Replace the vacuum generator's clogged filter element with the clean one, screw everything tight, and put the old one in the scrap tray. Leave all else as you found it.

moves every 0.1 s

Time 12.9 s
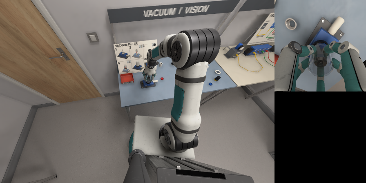C560 R529673387500600500490500400044t500472646i527490646m519525646r483525646l472491646e542544310

R501497498500489500500
hold
Ri470513480r518469479
R501499499500500500500
hold
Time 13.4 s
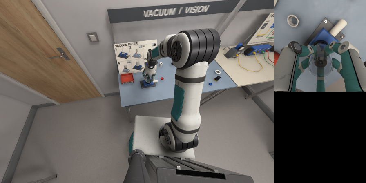C560 R529673388500600500495500400044t500472646i527491646m518525646r483525646l472491646e542544311

Rl532511479
hold
Rt500522489i474511484m483475484r516473483l528510484
R501498498500501500500t500509496i488505495m492489495r507488495l512505495
R501497498500502500500t500499500i500500501m500500501r500500501l500501500
R501497498500502500500i501500500m500501500r500501500l499500500
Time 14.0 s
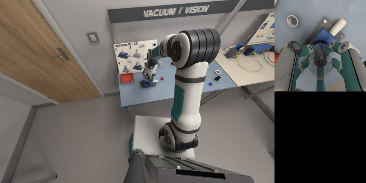C560 R529673388500600500493500400047t500470647i529490647m519526647r482527647l470490647e542544311

R501498498
R501499498500503500500t500500499i500501499m500500499r500500499l500500499
R501499498500505500500t500499499i501500499m501501499r499501499l499500499
R501498499500514500500t500497499i503500499m502503499r497503499l497499499
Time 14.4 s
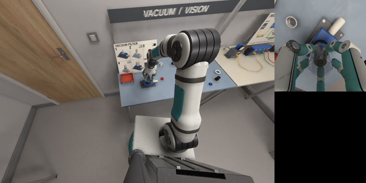C560 R529673387500600500487500401049t500468646i530489646m520527646r481528646l469490646e542544311

R501498499500526500500m502503500
R501499499500538500500t500498500i503500500m501501500r499501500
R501499499500547500500t500498501i501500501m500500501l500500501
R501499499500551500500r500499501l500500501
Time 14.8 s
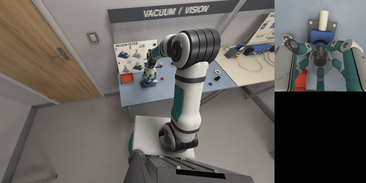C560 R529673387500600500433500426054t500466647i533489646m521529646r480529646l467489646e542544311

R500499499500553500500i500500501
R500499499500553500500
R501499499500553500500i501500500
R501499499500553500500
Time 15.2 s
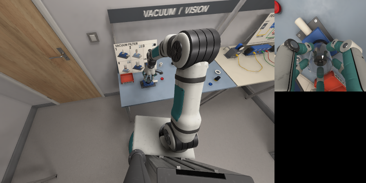C560 R529673387500600500400500496055t500465647i533489647m521529647r479529647l467489647e542544311

R501499499500552500500
R501499499500552500500
R501499499500553500500
R501499499500553500500
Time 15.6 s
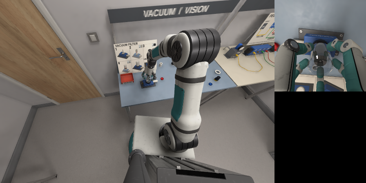C560 R529673387500600500427500568055t500465647i534489646m521529647r479529647l467489647e542544311

R501499499500553500500
R501500498500553500500
R501500498500553500500
R501499499500552500500
